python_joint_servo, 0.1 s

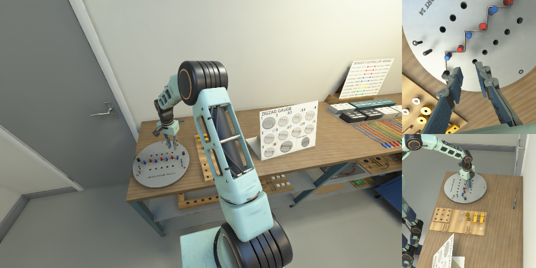R joints -10 44 12 87 -11 50 56, 563 177 82, 0 0 -100, 50 87 0, 28. Torso joints 441. Base. Camera 1 119 694, 71 -15 -69, -20 -98 0
arm.servo_j([-0.178, 0.772, 0.207, 1.520, -0.185, 0.866, 0.969])
arm.gripper.move(0.028)
torso.move(0.441)
base.move(0.000, 0.000, 0.000)

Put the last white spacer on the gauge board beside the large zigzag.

arm.servo_j([-0.094, 0.784, 0.199, 1.493, -0.182, 0.880, 0.874])
